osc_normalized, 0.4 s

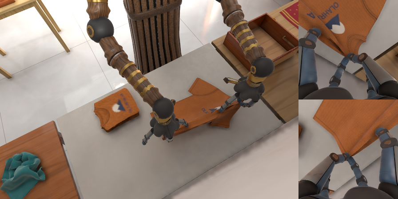R 710 -257 900, 9 0 -100, 100 2 9, 0, tips 0 -8 179, 115 0 177, 0 11 179, -116 0 177. L 700 176 900, 9 1 -100, -100 -2 -9, 0, tips 0 9 179, 115 0 177, 0 -10 179, -115 0 177. Base. Camera 944 -361 1855, -42 9 -90, 35 93 -7

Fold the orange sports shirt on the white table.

[0.013, -0.001, 0.012, 0.000, 0.000, 0.000, 1.00, 0.000, 0.000, 0.000, 0.000, 0.000, 0.000, 0.000, 0.000, 0.000, 0.000, 0.000, 0.000, 0.012, 0.004, 0.009, 0.000, 0.000, 0.000, 1.00, 0.000, 0.000, 0.000, 0.000, 0.000, 0.000, 0.000, 0.000, 0.000, 0.000, 0.000, 0.000, 0.000, 0.000, 0.000]
